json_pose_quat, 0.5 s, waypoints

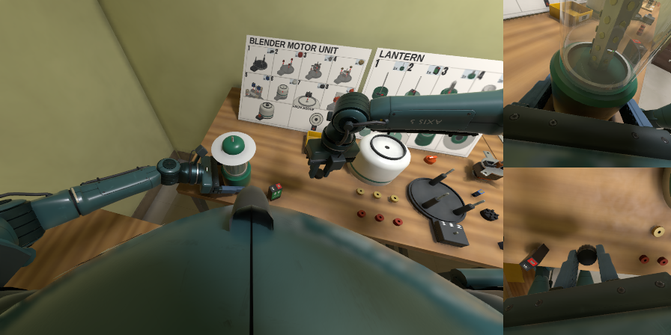R 398 -190 101, 0 0 -100, 9 -100 0, 29. L 436 43 24, 17 -91 -38, -98 -18 0, 90. Base. Head 0 55. Camera 101 0 550, 57 0 -82, 0 -100 0
{"right": {"position": [0.398, -0.190, 0.101], "rotation": [0.002, -0.999, -0.047, 0.000], "gripper": 0.029}, "left": {"position": [0.436, 0.043, 0.024], "rotation": [0.357, 0.639, -0.530, 0.430], "gripper": 0.090}, "base": [0.000, 0.000, 0.000], "head": [-0.001, 0.959]}

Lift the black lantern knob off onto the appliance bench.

{"right": {"position": [0.392, -0.212, 0.044], "rotation": [-0.002, -1.000, -0.005, 0.000], "gripper": 0.000}, "left": {"rotation": [0.357, 0.638, -0.530, 0.429], "gripper": 0.080}}
